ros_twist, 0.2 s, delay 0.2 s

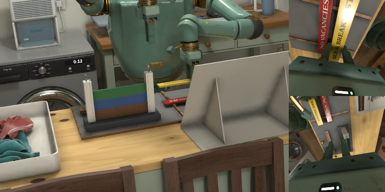R 557 -55 1146, 0 0 -100, 99 17 0, 24. L 431 105 939, 5 0 -100, -98 -17 -5, 35. Camera 2184 -195 1550, -93 6 -35, 9 99 -7

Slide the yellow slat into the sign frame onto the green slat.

right_twist: {linear: {x: 0.000, y: 0.000, z: 0.000}, angular: {x: 0.00, y: 0.00, z: 0.00}}
right_gripper: {position: 0.024}
left_twist: {linear: {x: 0.079, y: -0.029, z: 0.105}, angular: {x: 0.08, y: -0.66, z: 0.00}}
left_gripper: {position: 0.000}
